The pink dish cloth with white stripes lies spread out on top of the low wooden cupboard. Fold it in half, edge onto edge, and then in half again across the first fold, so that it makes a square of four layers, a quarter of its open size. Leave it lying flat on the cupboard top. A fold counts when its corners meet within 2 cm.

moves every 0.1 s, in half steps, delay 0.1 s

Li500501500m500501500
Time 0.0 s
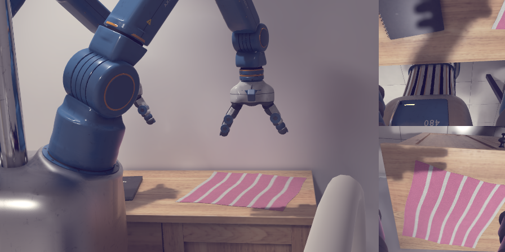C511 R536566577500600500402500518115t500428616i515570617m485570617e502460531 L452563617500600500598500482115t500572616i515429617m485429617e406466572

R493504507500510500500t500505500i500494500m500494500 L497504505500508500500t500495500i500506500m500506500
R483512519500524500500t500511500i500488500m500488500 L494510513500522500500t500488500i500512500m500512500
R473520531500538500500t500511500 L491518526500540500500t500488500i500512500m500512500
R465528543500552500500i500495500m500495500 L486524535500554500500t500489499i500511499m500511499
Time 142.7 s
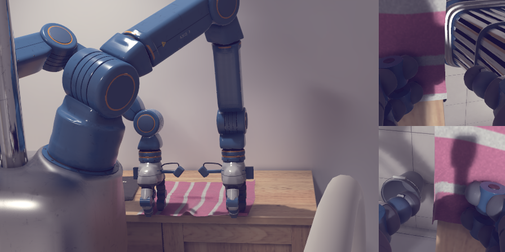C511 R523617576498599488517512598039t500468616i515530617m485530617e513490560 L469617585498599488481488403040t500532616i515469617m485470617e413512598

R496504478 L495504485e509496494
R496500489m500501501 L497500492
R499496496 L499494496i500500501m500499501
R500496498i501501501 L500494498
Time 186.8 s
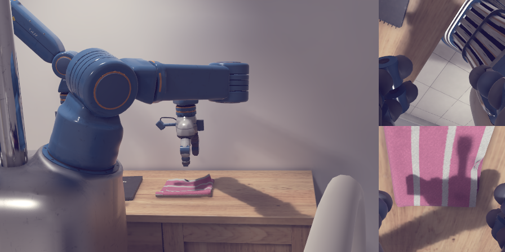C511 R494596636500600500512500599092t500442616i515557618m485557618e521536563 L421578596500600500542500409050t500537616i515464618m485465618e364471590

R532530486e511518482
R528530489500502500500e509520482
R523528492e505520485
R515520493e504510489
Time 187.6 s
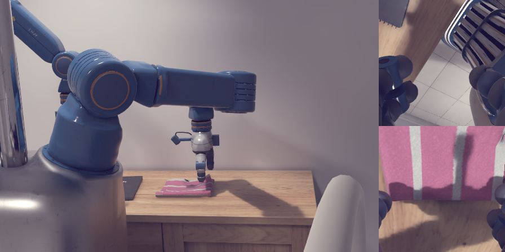C511 R505607632500600500513500599093t500442616i515557618m485557618e524541558 L421577596500600500542500409050t500537616i515464618m485465618e364471590

hold
R500510500500488500500
R502522500502478500500
R504530499502478500500
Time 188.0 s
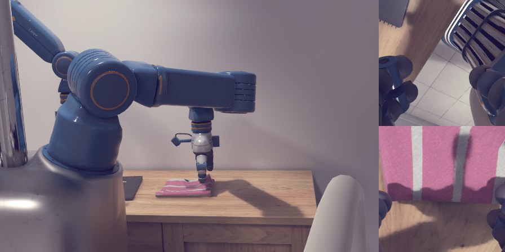C511 R505609632500600500507500600093t500442616i515557618m485557618e524541558 L421577596500600500542500409050t500537616i515464618m485465618e364471590

R504530499500482500500
R502526498500488500500
R500522500e496518499
R500516500
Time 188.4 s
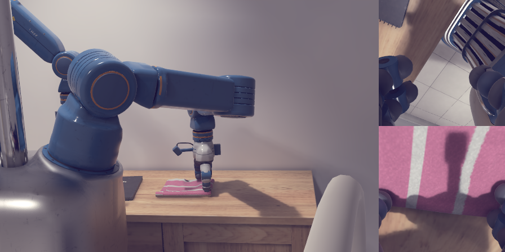C511 R505615632500600501495499600093t500441616i515557618m485557618e523544558 L421577596500600500542500409050t500537616i515464618m485465618e364471590

R500512500
hold
R500502498
hold
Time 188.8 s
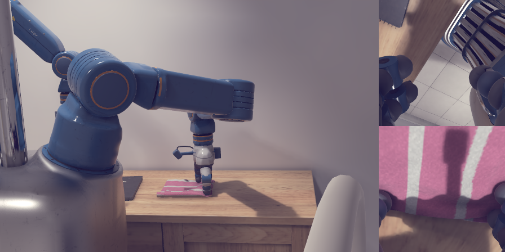C511 R505617632500600501495499600093t500441616i515557618m485558618e523546558 L421577596500600500542500409050t500537616i515464618m485465618e364471590

Rm499500500
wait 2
R500490500
R500478500
R500466500
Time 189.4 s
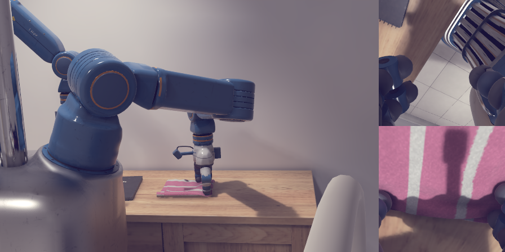C511 R505616632500600501495499600094t500441616i515558618m485558617e523546558 L421577596500600500542500409050t500537616i515464618m485465618e364471590

R500460500
R500464500
R500472498e504490499
R500484498e502498500
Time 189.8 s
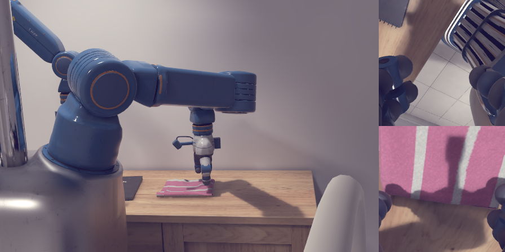C511 R505609632500600501495499600094t500441616i515558618m484558617e524541558 L421577596500600500542500409050t500537616i515464618m485465618e364471590

hold
hold
hold
R506476491500504500500
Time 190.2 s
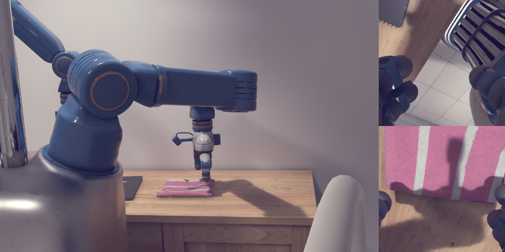C511 R505607632500600501495499600094t500441616i515558618m484558617e524541557 L421577596500600500542500409050t500537616i515464618m485465618e364471590

R517450481500506500500
R529430468498510500500e524462467
R537422457498514500500e529460456
R543426447498516500500e531458446
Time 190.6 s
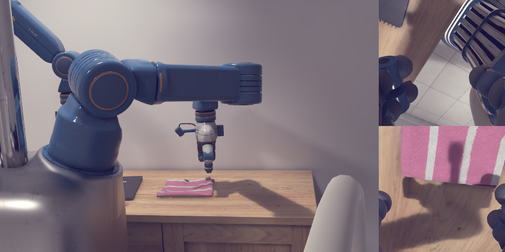C511 R508599629500600500499500600094t500441616i515558618m484558617e528535553 L421577596500600500542500409050t500537616i515464618m485465618e364471590

R548434442500518500500e530462440
R551440436500520500500
R552446431498520500500
R550456432498516500500
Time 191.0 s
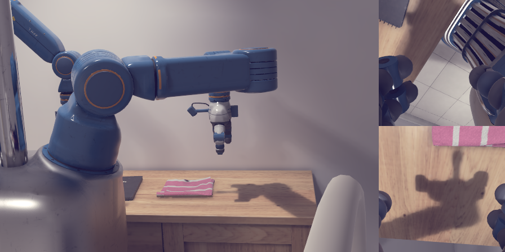C511 R519582615500600500514500599094t500441616i515558618m484558617e534526539 L421577596500600500542500409050t500537616i515464618m485465618e364471590

R548466438500514500500e514478434
R538478450500512500500e509488450
R526488465500508500500e506496464
R515494483e503498481
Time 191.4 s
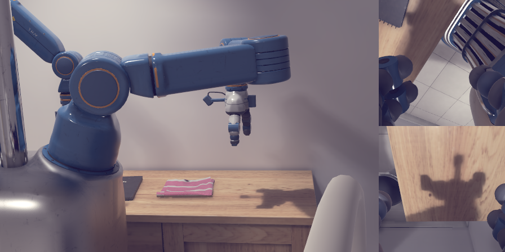C511 R529575602500600500525500597094t500441616i515558618m484558617e538521525 L421577596500600500542500409050t500537616i515464618m485465618e364471590

R505498495498502500500
hold
hold
hold
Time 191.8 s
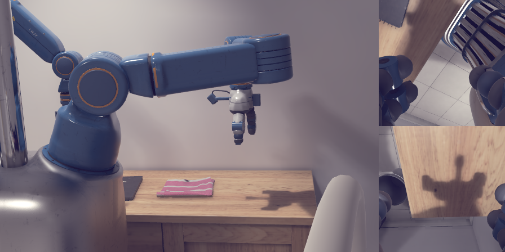C511 R531574600500600499527501596094t500441616i515558618m484558617e538520523 L421577596500600500542500409050t500537616i515464618m485465618e364471590

hold
hold
hold
hold
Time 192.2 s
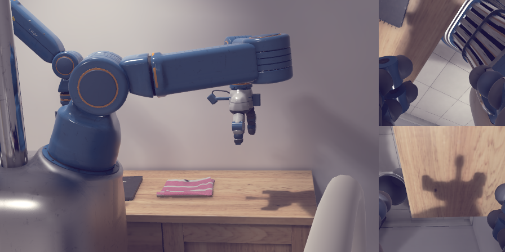C511 R531574600500600499527501596094t500441616i515558618m484558617e538520523 L421577596500600500542500409050t500537616i515464618m485465618e364471590

hold
hold
hold
hold
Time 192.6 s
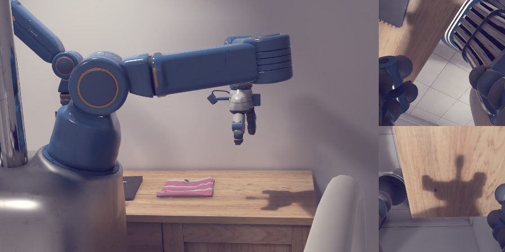C511 R531574600500600499527501596094t500441616i515558618m484558617e538520523 L421577596500600500542500409050t500537616i515464618m485465618e364471590

done
